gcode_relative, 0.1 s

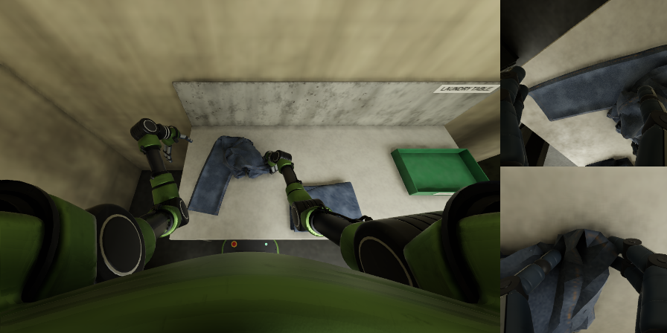R 581 -119 19, 1 1 -100, -82 -58 -2, 52, tips 0 -36 145, 12 34 147, -12 34 146. L 571 369 243, 0 1 -100, 79 -61 -1, 126, tips 0 75 145, 12 -74 147, -12 -74 147. Base. Head 0 63. Camera 96 1 985, 45 0 -89, 0 -100 0

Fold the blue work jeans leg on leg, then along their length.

T1 G91 G1 X0.0 Y0.0 Z0.0 A0.0 B0.0 C0.0 S41.4
T1 M100 (thumb) 0.0 1.8 0.0
T1 M100 (index) 0.0 -2.1 0.0
T1 M100 (middle) 0.0 -1.1 0.0
